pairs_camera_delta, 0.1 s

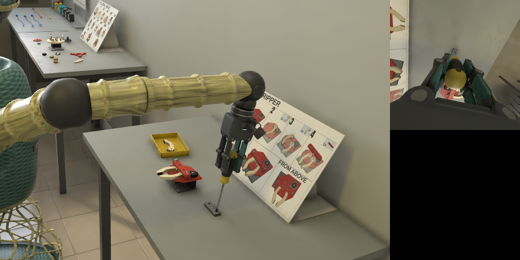R 96 96 1276, -21 92 33, -86 -2 -51, 31. Base. Camera 769, 7 -91 -41

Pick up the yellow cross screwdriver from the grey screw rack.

position x=+0 y=+0 z=+0 rotation rx=+0.1 ry=+0.1 rz=-0.1 grip=-31 | base forward=+0 left=+0 turn_left=+0.0
